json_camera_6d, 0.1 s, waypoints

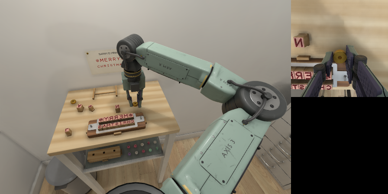R -47 23 582, 0 73 68, 98 -14 16, 24. Base. Camera 476, 0 -73 -68
{"arm": {"position": [-0.047, 0.023, 0.582], "rotation": [-0.210, -0.668, 0.714, 0.978, -0.141, 0.156], "gripper": 0.024}, "base": [0.000, 0.000, 0.000]}

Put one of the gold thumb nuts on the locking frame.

{"arm": {"position": [-0.031, 0.045, 0.552], "rotation": [-0.202, -0.666, 0.718, 0.979, -0.135, 0.150], "gripper": 0.020}, "base": [0.000, -0.001, 0.001]}
